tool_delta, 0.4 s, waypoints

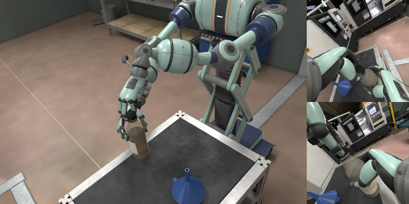R -153 651 647, 35 43 -84, -93 1 -38, 59, tips 15 11 124, 21 85 125, 4 86 125, -13 86 122. L -156 556 652, -4 100 -7, 47 9 88, 27, tips 15 -28 123, 23 -70 125, 6 -71 125, -11 -43 56. Camera 772, -8 62 78, 99 13 0

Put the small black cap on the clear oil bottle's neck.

R500500500500500500486t501532493i499481498m500489498r500496500 L499499503500502521485t503473490i498514496m500512496r500500500
